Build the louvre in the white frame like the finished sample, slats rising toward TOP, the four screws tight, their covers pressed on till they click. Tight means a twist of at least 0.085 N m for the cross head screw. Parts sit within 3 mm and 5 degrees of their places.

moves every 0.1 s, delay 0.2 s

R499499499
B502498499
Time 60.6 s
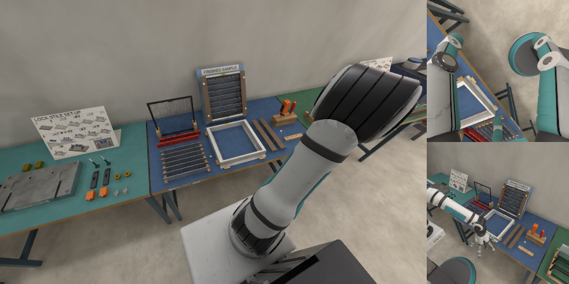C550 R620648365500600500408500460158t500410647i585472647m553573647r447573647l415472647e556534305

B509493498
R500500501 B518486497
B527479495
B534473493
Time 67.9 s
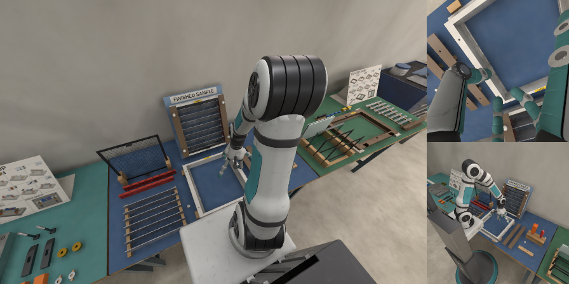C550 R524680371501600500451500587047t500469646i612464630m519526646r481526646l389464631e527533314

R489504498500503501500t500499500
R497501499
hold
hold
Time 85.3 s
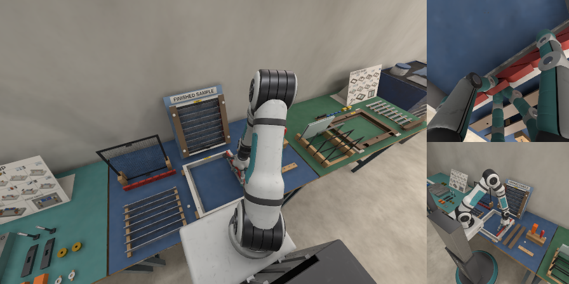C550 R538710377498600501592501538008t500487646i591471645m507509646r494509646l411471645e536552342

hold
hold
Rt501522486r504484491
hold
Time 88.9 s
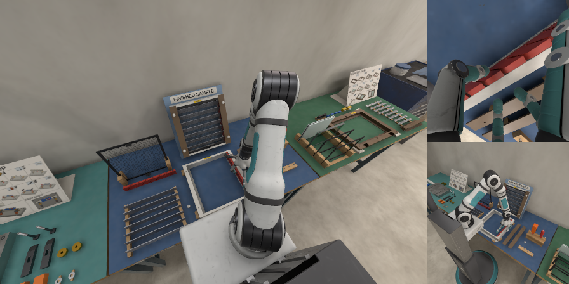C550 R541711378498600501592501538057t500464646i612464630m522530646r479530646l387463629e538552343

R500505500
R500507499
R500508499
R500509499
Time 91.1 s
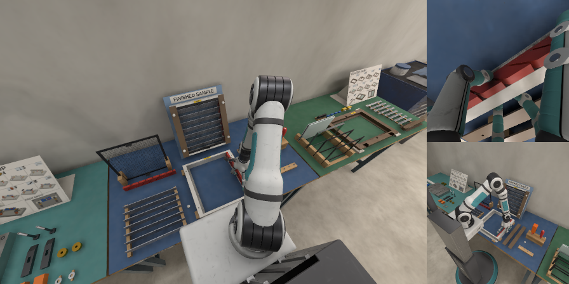C550 R540719378498600501592501538039t500475646i610464632m517523646r484523647l388463630e538559348

Ri495502504m497495498l506502505
Ri497501502l506502505
Rr503494498l506502504
Rl506502504
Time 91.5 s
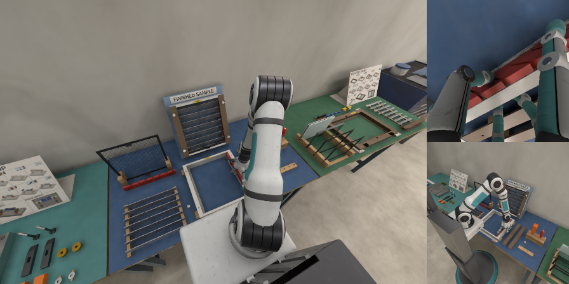C550 R540719378498600501592501538036t500476646i601467639m515523646r484523646l395466636e538559348

Ri502499499l506502504
Rl507502504
Rl507502504
Rm498495499
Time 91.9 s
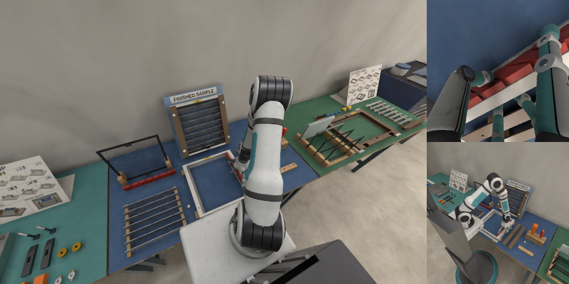C550 R540719378498600501592501538036t500476646i598468642m515523646r485522646l402468641e538559348

Rl505502502
hold
Ri499500500m499495498l503501501
Rr502494498
Ri499501501
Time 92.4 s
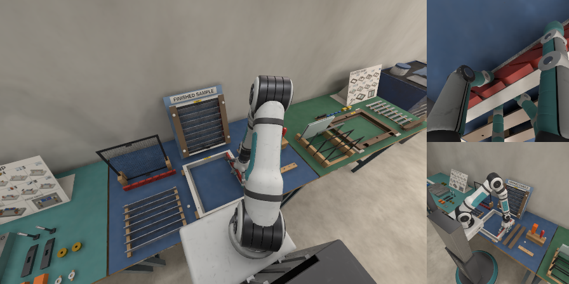C550 R540719378498600501592501538036t500476646i600468640m515522646r485522646l410471645e538559348

Ri496502502
hold
Ri498500501
Ri497501501
Ri496501502
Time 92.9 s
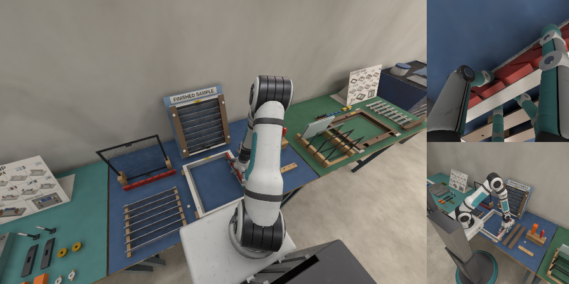C550 R540719378498600501592501538036t500476646i595470643m515522646r484522646l411471645e538559348

Ri497501502
Ri496501502
Ri498501501
Ri499500500m499495498
Ri499500500
hold
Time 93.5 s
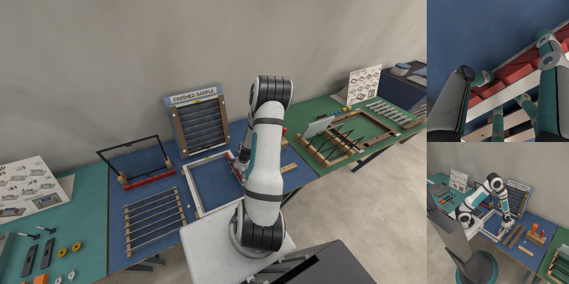C550 R540719378498600501592501538036t500476646i590471645m515522646r484522646l411471645e538559348

hold
Rt500504498
Rt500502499m500498499r501497499
Rt500499500m500501500r500501500
hold
Rt500499500m501501500r499501500
Rt500499500
R500499499t500498500m502501500r498501500
Rt500496500m503503500r497503500
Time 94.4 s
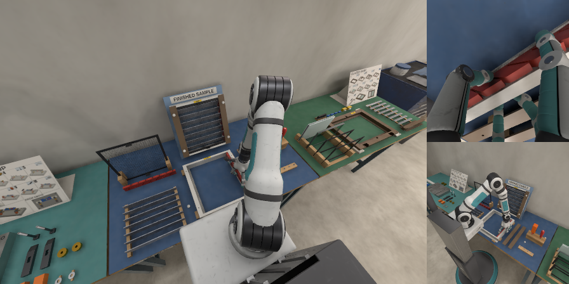C550 R540719378498600501592501538040t500474646i589471645m516524646r484524647l411471645e538559348

Rr497503500
Rt500497500i503499498r498502500l497499499
Rt500497500i512496493m501500500r499500500l487496493
Ri513496492l484495491
Rt500498501i513496492l485495490
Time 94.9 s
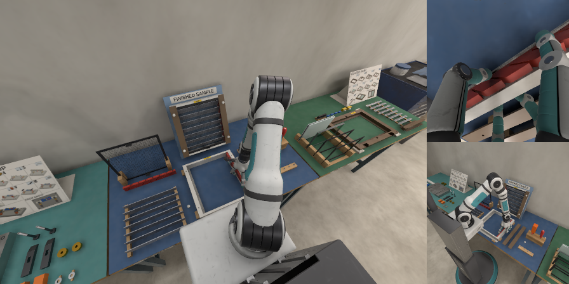C550 R540719378498600501592501538047t500471646i590471645m519527646r481527647l410471645e538559348

Ri511497492l488496491
Ri509497494l492497493
Ri507498494l494498495
R500496499i505498496m500500501
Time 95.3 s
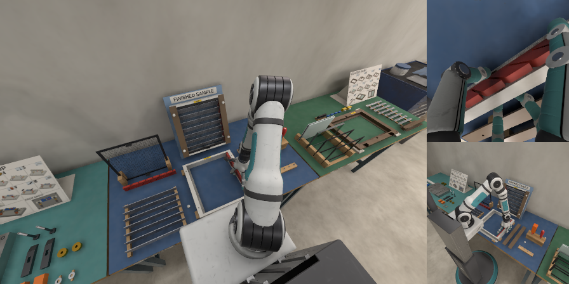C550 R540719378498600501592501538049t500468647i604466636m519526646r481526647l393465635e538559348

R500491499i503499497l497499497
R500484499500499499500l498500498
R499478499l499500499
R494473497499496499500
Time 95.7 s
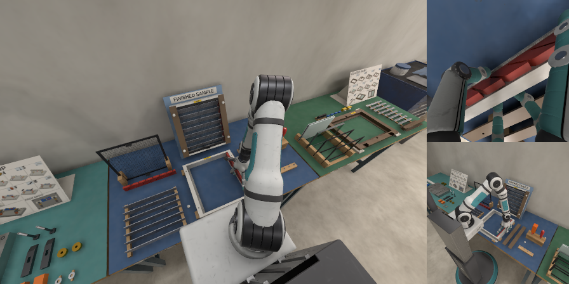C550 R540717378498600501592501538049t500468647i613463629m519527647r481526647l388463630e538557347

R487470495499493499500i502499498l498499498
R478470494500491499500
R470472492500489500500
R464480491500486500500i504499496
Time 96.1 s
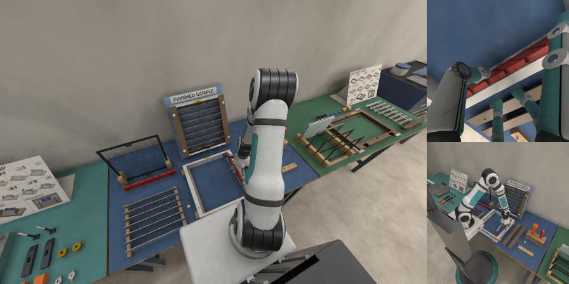C550 R537706377500600500590500544049t500468647i609465633m519526647r481526647l389464631e535549340

R461490489501484500500
R457496489501483500500
R455497489501482500500i503499498
R454498489501482500500
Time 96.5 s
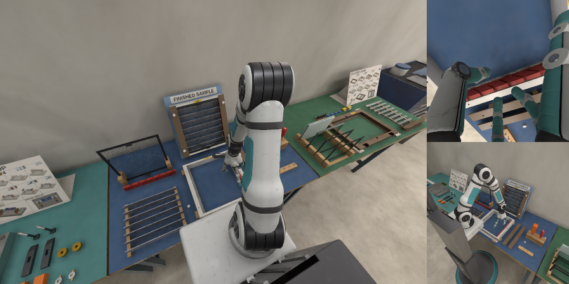C550 R523698374501600501579499561049t500468647i610464632m519526647r481526647l387463629e526542332

R454499488501482500500i503499497
R454499490501482500500
R454499492501482500500
R454498491501482501500
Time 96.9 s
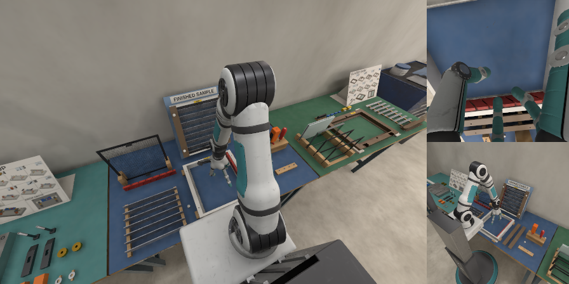C550 R503697369501600503560497580049t500468647i612464630m519526647r481526647l387463629e515542328

R455496490501482501500
R455496490501482500500
R455497490501482500500
R454497490501482501500
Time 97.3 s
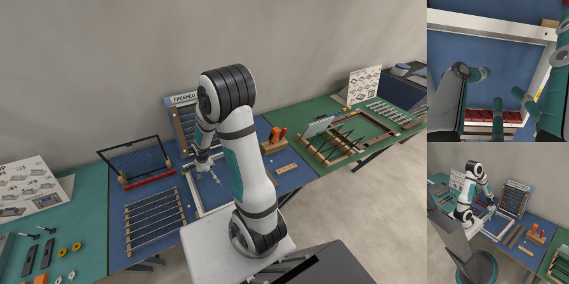C550 R483697366501600505537495593049t500468647i613463629m519526647r481526647l387463629e505542325

R455497490501482501500
R456498490501482500500
R456498490501482500500
R456499491501483500500
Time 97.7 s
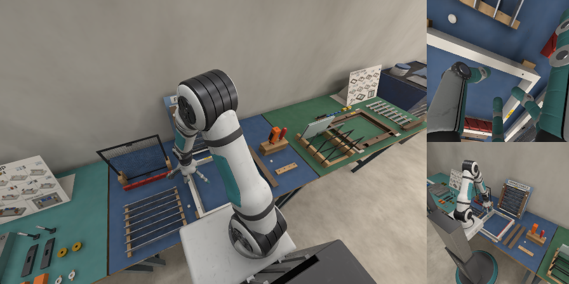C550 R463696362500600507510493599049t500468647i613463629m519526647r481526647l387463629e495544321

R457500493501484500500
R459502497501487501500
R461504500501490501500
R463507503500493501500
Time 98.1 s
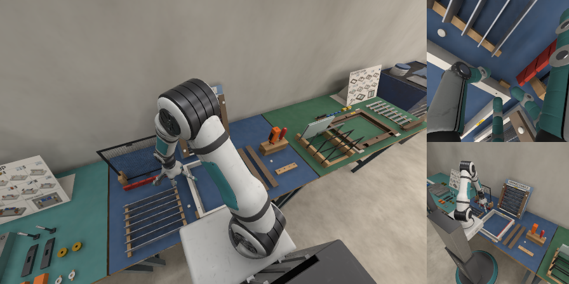C550 R444696358499600508485492598049t500468647i613463629m519526647r481526647l387463629e486547318

R463508505500494501500
R463508505501494501500
R462507504501494501500
R463507504500494501500
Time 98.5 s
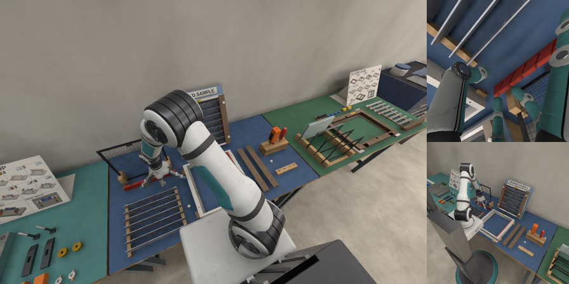C550 R427699359498600509473491596049t500468647i613463629m519526647r481526647l387463629e478554319

R465508504500494501500
R470510505501495501500
R475511505501497501500
R483512505500498500500
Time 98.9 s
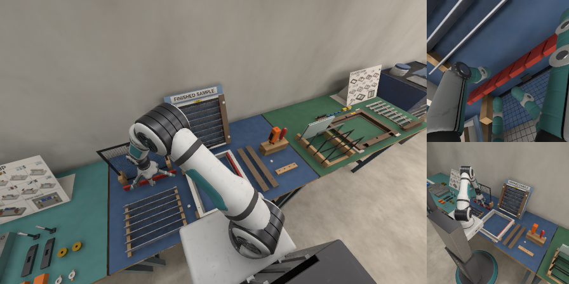C550 R410702361497600509464490593049t500468647i613463629m519526647r481526647l387463629e470563320

R490512505
R495511504
R498508503501500501500
R500505501
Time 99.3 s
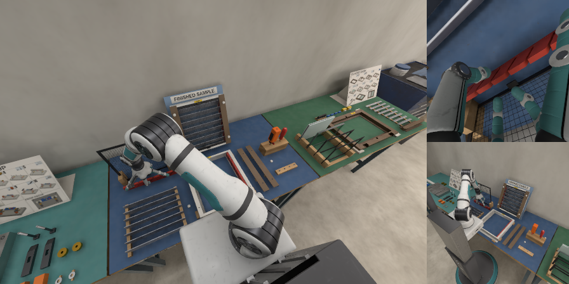C550 R402708364497600509461490592049t500468647i613463629m519526647r481526647l387463629e465572321

hold
R501499500
hold
hold
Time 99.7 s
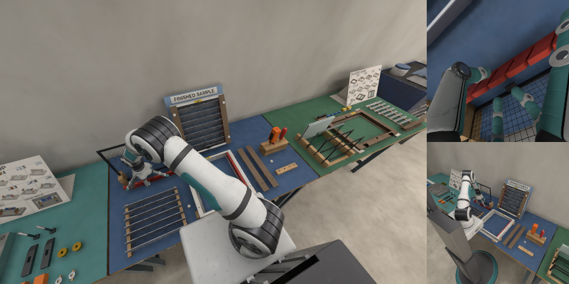C550 R401711365496599510461489592049t500468647i613463629m519526647r481526647l387463629e463574322

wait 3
R502498500
hold
hold
R501501500t500501500m499499500
R501502500t500505500m497496500r503497500
R501504501t500508500m495493500r505494500
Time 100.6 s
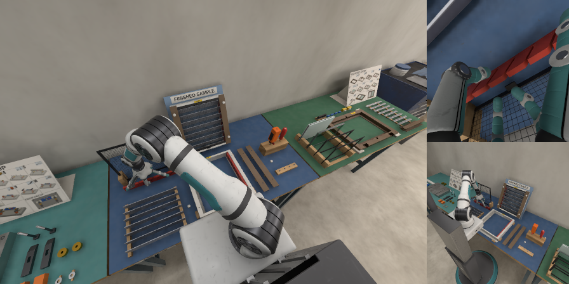C550 R401711365496599510461489592049t500468647i613463629m519526647r481526647l387463629e464574322

R500506501t500511500m494491500r506491500
R501507500t500506500m496495500r506492500
R501506500t500505500m496495500r503495500
R501506499t500503499m498497499r501498499
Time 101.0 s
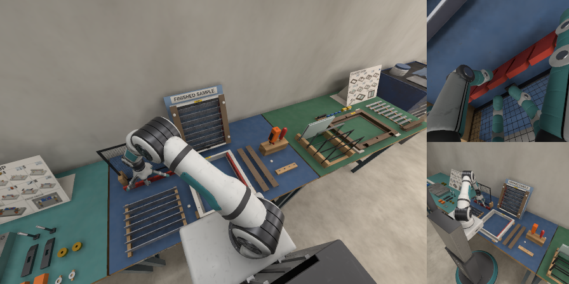C550 R401713365496599510461489592036t500475647i613463629m515521647r484522647l387463629e463576323

R501506499t500509496i497501503m495493496r503495497l502501502
R501505499t500501500i499500500m499499500r501499500l500500499
R501503500i500500499
Ri501500499
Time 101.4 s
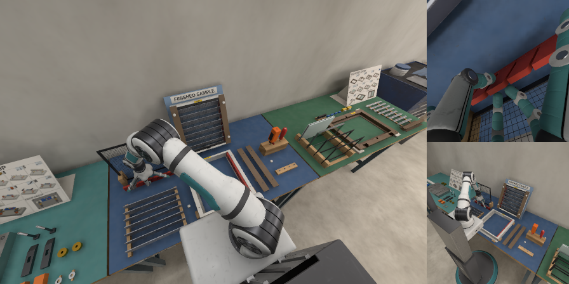C550 R401716365496599510461489592023t500482646i613463629m511516646r488516646l387463629e462578323

Rm501501500l498499498
Rl498499498
hold
Rl496499496
hold
Rt500502500m499499500r501498500
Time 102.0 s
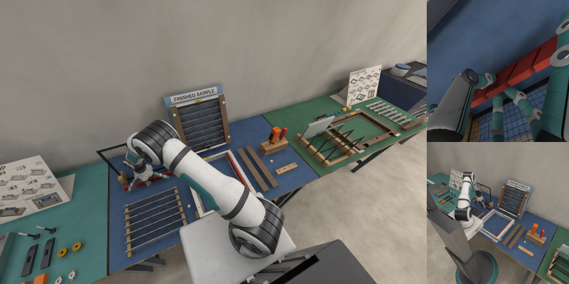C550 R401717365496599510461489592023t500481647i613464629m512516646r488516647l390464632e462579323

Rt500505500m497496500r503496500l497499497
Rt500505500r503496500
Rt500506500m497496500r503496500
Rt500506500m497496500r503495500
Rt500502500m497496500r504495500
Rt500505497m498496498r503496497
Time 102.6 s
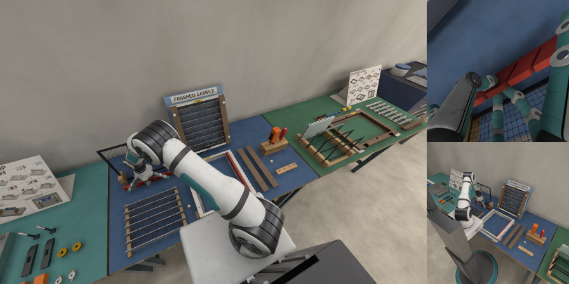C550 R401717365496599510461489592015t500486647i613464629m509513647r491513647l390464632e462579323

Rt500513491i495501504m494491493r507490492l500500499
Rt500521485i494502505m490486488r510485487l503501502
Rt500521485i494502505m490485488r510485488l505502504
Rt500521486i494502505r510485489l505502504
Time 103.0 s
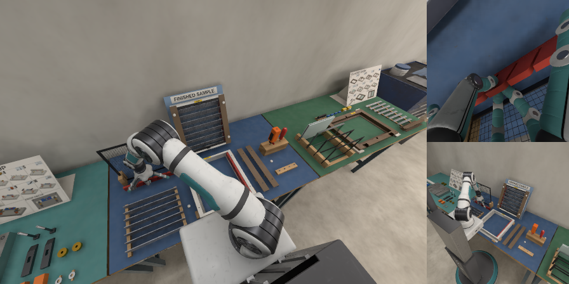C550 R401717365496599510461489592010t500487647i612464630m508511647r493511647l391464633e462579323

Ri494502505l503501502
Ri494502504r509484489l501500501
Ri494502504
Ri494502504m492485490
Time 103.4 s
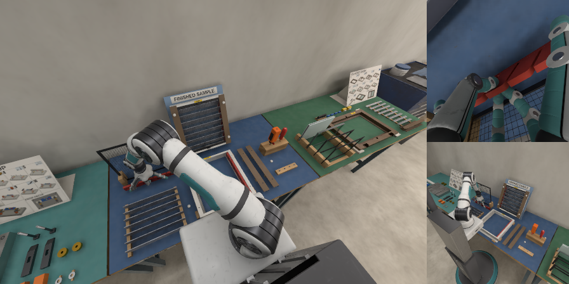C550 R401717365496599510461489592009t500489646i604466636m507511646r493511646l400468640e462579323

Ri493502504l499500499
R502495499i493502504
R502492499i493502504r508484489
R502488498i494502503
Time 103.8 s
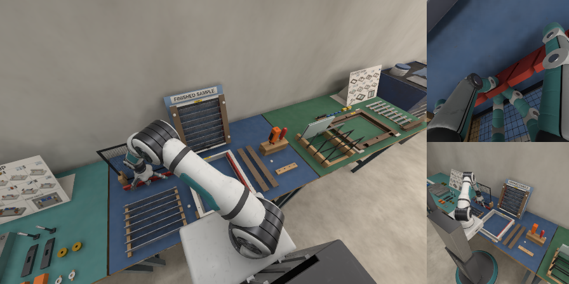C550 R401717365496599510461489592009t500488646i597468641m507511646r493511646l401468640e462579323

R502486497
R503481496
R505477495
R507473493
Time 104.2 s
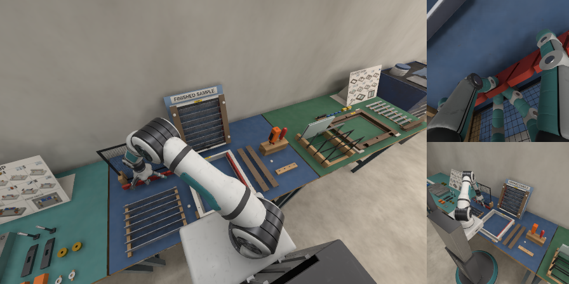C550 R401713365496599510461489592009t500488646i590471645m507511646r493510646l405469643e463576322

R510472491499499500500
R516473487499497500500
R522478483499496499500m493484490
R528485479498494499500
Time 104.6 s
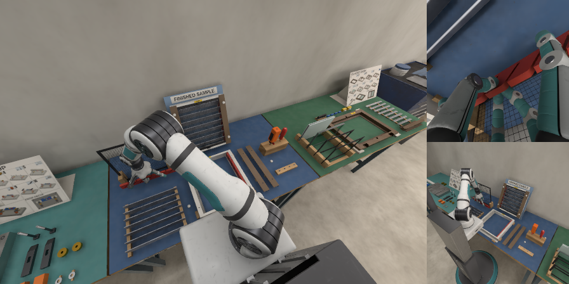C550 R403703362496599509461490591009t500488646i589471645m507511646r493510646l405469643e467567319

R534491478498491499500
R537493478498490498500
R537494480498489498500
R535496487498487498500r507483489
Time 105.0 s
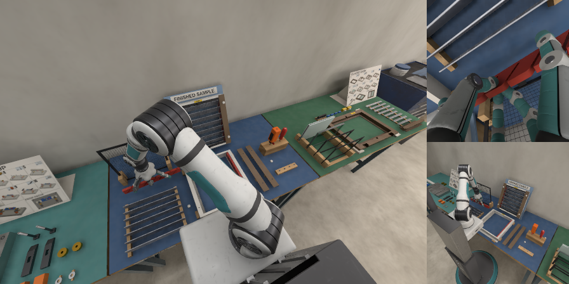C550 R415697354496600507452492587009t500488646i589471645m507510646r493510646l405469643e474556315

R535498494498485499500
R535499499499484499500
R535499501499483498500
R534499502499482498500
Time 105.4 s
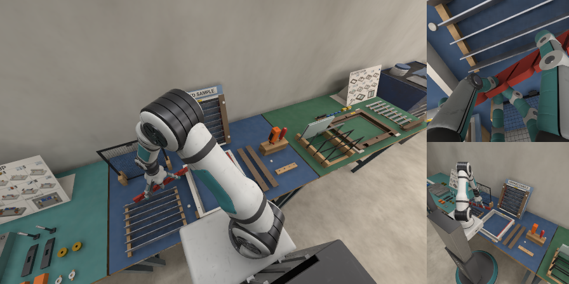C550 R429695348497600504436495577008t500488646i589471645m507510646r493510646l405469643e481549314

R533499502499482499500
R534500502499482499500
R534499502500482499500
R534498501500483499500m494484490r506483489
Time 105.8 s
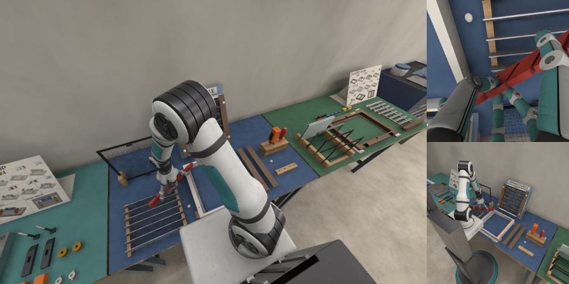C550 R444696349498600502418497558008t500488646i589471645m507510646r493510646l405469643e487546315

R534498501500483498500
R532499501499482498500
R529501500499482499500
R524501501500482500500
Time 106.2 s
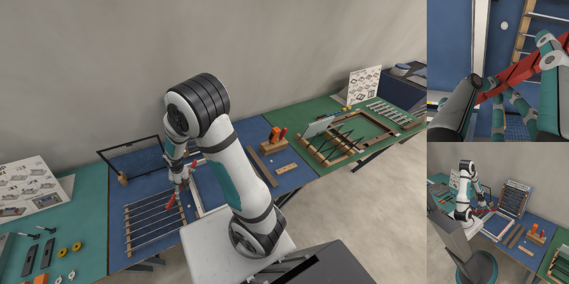C550 R458695350499600501406499534008t500488646i589471645m507510646r493510646l405469643e493543316

R519501502500482500500
R515502501500483499500
R514503501500483499500
R514502501501482500500
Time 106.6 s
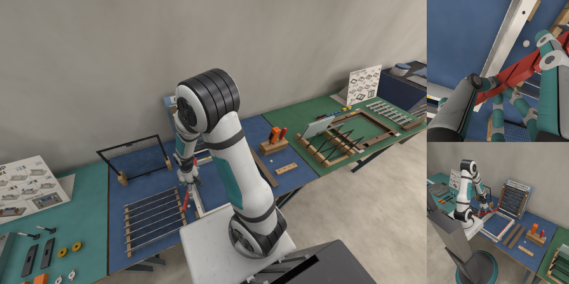C550 R468696350499600499400499508008t500488646i589471645m507510646r493510646l405469643e497541318

R514502501501482500500m495483490
R513502500500483500500
R512502500500484500500
R508502500500487500500
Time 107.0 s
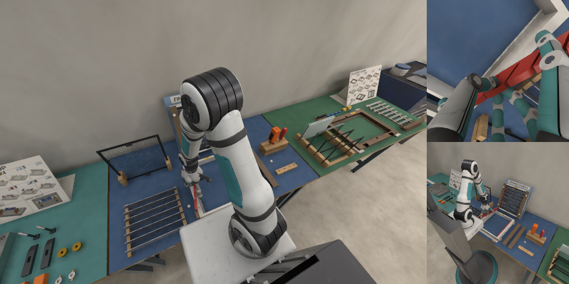C550 R473698351500600500402500481008t500488646i589471645m507510646r493510646l405469643e499542320

R504503499500491500500
R500505498500495500500
R497506496r505482490
R496505496
